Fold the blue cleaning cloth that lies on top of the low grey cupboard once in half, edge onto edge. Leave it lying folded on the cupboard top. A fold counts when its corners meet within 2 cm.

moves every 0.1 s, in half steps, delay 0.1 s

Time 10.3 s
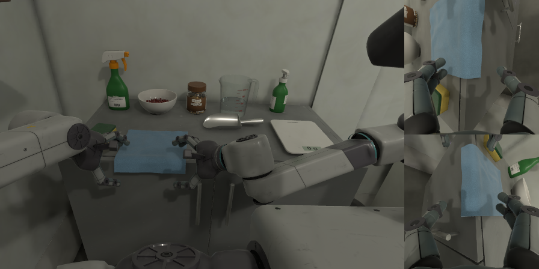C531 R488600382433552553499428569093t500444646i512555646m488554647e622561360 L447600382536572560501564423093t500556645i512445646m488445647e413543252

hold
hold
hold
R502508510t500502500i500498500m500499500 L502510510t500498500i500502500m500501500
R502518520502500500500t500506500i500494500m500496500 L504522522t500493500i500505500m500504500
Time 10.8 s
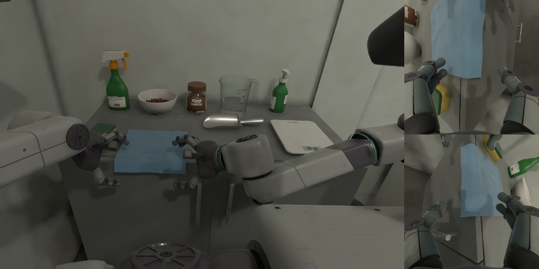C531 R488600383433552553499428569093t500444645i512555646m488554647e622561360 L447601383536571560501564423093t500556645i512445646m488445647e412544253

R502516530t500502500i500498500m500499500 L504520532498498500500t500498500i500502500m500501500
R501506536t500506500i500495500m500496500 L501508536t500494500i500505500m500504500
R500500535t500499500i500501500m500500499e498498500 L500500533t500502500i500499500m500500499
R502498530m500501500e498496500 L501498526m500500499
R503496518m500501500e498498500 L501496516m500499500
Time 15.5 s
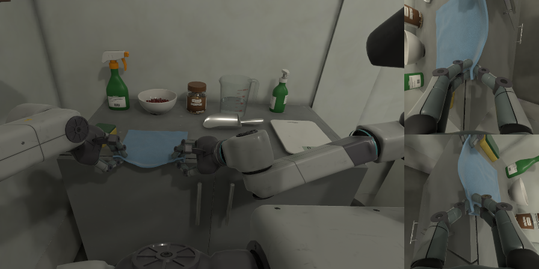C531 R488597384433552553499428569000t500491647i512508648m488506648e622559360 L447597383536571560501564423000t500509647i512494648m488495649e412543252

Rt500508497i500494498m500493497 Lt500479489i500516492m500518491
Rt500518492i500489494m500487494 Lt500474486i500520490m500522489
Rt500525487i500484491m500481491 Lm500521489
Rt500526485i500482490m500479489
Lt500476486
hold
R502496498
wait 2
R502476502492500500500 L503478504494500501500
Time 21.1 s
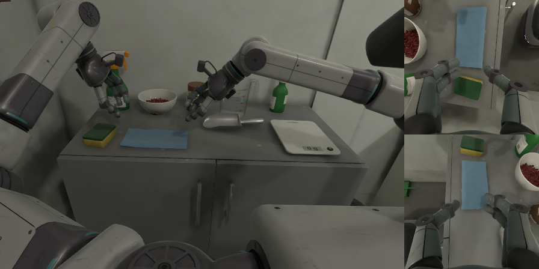C531 R494572408434574510500486599042t500470646i512529647m488529647e618544358 L444570407536591519501520402042t500531646i512471647m488471647e418565313

L502496498
hold
hold
hold
hold
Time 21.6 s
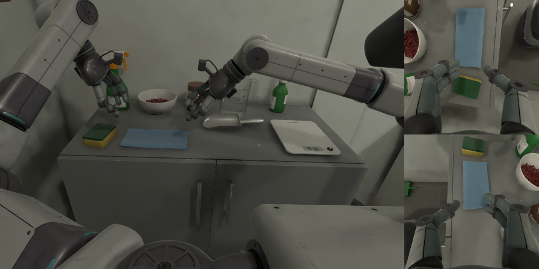C531 R495572407434574510499486599042t500470646i512529647m488529647e619544358 L444569406536591518501519402042t500531646i512471647m488471647e417565312

hold
L502496498
hold
hold
hold
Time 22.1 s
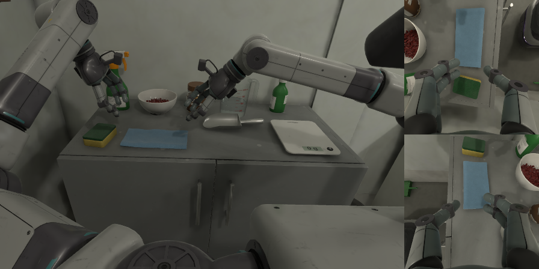C531 R495571407434574510499486599042t500470646i512529647m488529647e619544358 L444569406536591518501519402042t500531646i512471647m488471647e417565312

hold
hold
hold
hold
hold
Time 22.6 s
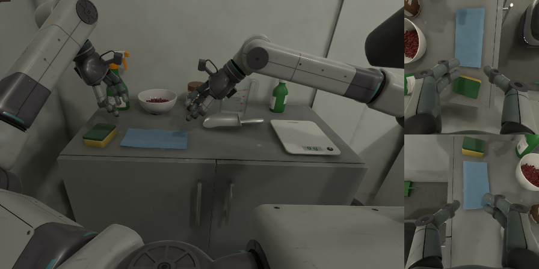C531 R495571407434574510499486599042t500470646i512529647m488529647e619544358 L444569406536591518501519402042t500531646i512471647m488471647e417565312

done
